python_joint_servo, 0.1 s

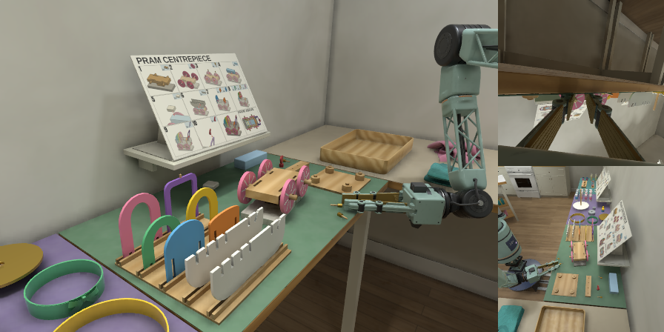R joints 51 82 127 97 92 -29, 607 -182 20, 85 53 -3, -53 85 0, 30. Torso joints 192. Base. Camera 302 731 462, 57 -75 -34, -80 -61 0
arm.servo_j([0.893, 1.435, 2.210, 1.691, 1.604, -0.499])
arm.gripper.move(0.030)
torso.move(0.192)
base.move(0.000, 0.000, 0.000)

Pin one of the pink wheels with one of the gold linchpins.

arm.servo_j([0.869, 1.441, 2.207, 1.718, 1.618, -0.499])
